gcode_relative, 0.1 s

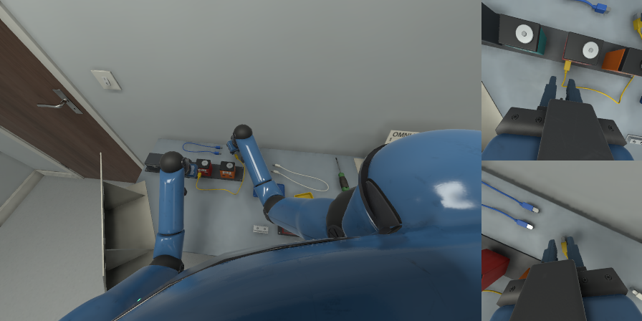R 615 -199 853, 36 4 -93, 10 -99 0, 23. L 521 40 904, 30 -12 -95, -44 -90 -2, 23. Base. Head -22 56. Camera 96 -26 1580, 51 -20 -83, -37 -93 0

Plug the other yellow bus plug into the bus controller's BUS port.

T1 G91 G1 X0.6 Y-0.3 Z-8.1 A0.1 B0.3 C0.0 S23.0
